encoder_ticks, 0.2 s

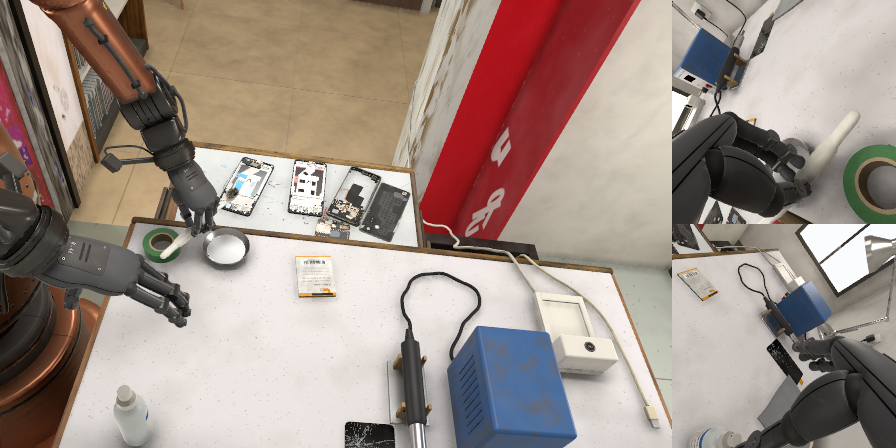R joints 40 11 31 126 -66 12 38, 450 -259 324, 0 0 -100, 100 9 0, 81, tips 13 -9 104, 19 104 97, 3 108 100, -12 105 96. L joints -43 66 -43 117 -49 -38 38, 470 16 128, 0 0 -100, -78 62 0, 7, tips 12 -25 104, 20 -46 106, 5 -44 106, -8 -37 47. Torso joints 189. Camera 607 -564 836, 11 66 -75, 99 1 15
2506,2171,2395,3480,1295,2182,2478,81,13,-9,104,19,104,97,3,108,100,-12,105,96,1560,2801,1558,3375,1494,1615,2483,7,12,-25,104,20,-46,106,5,-44,106,-8,-37,47,189

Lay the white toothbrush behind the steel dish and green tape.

2502,2173,2390,3481,1286,2180,2487,81,12,-8,104,19,105,96,3,108,100,-12,104,96,1551,2813,1583,3339,1445,1619,2492,0,13,-34,101,20,-44,105,5,-35,101,-8,-37,47,191
